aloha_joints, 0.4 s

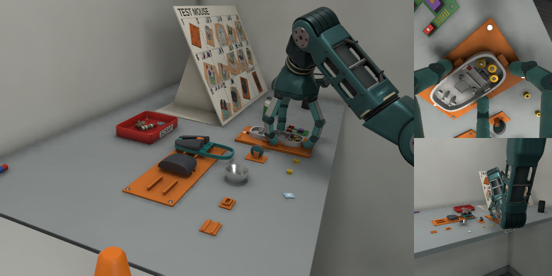R joints 59 8 120 -29 -98 -142, 222 -332 24, 1 0 -100, 31 95 1, 74, tips 0 -56 152, 43 25 153, -27 15 153. Torso joints 663. Base. Camera 633 317 307, -31 -87 -38, -95 30 8
[1.025, 0.138, 2.089, -0.504, -1.708, -2.483, 0.50, 0.000, -0.056, 0.152, 0.043, 0.025, 0.153, -0.027, 0.015, 0.153, 0.663, 0.000, 0.000, 0.000]

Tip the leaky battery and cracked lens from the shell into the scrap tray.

[1.019, 0.153, 2.120, -0.513, -1.750, -2.505, 0.52, 0.000, -0.056, 0.152, 0.043, 0.025, 0.153, -0.031, 0.018, 0.152, 0.663, 0.000, 0.000, 0.000]
